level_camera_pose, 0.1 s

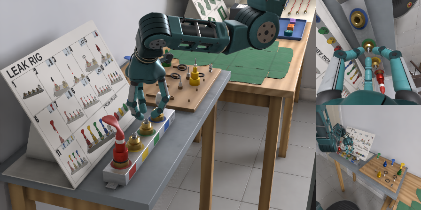R -33 528 1065, 0 100 0, 35 0 -94, 24, tips 0 -20 152, 17 10 152, -17 10 152. Base. Camera 605, 0 43 90, 100 0 0
R492632516500600500535500406024t500500500i500500500m500500500 B500500500

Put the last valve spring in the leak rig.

R492628516500600500535500406023t500501500
